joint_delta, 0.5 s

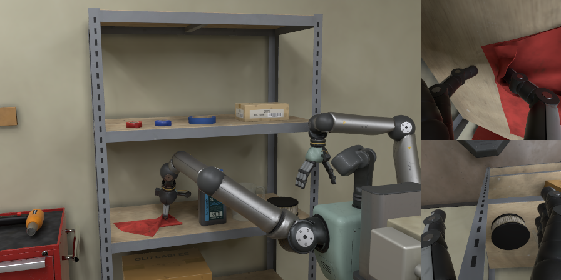R joints 169 3 -105 91 -85 79 80, 302 35 189, 0 0 -100, 0 100 0, 126, tips 0 -75 145, 23 74 147, 0 74 147, -23 74 147. L joints -18 127 13 76 -57 34 87, 594 594 28, 47 -1 -88, -84 32 -45, 33, tips 0 25 144, 23 -102 130, 0 -26 146, -23 -102 129. Torso joints 504. Camera -1202 901 623, 95 -27 -15, -27 -96 -1

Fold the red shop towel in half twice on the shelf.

R501497496497500502497500 L462515514474516511508510t500510502i500499499m500500500r500500500
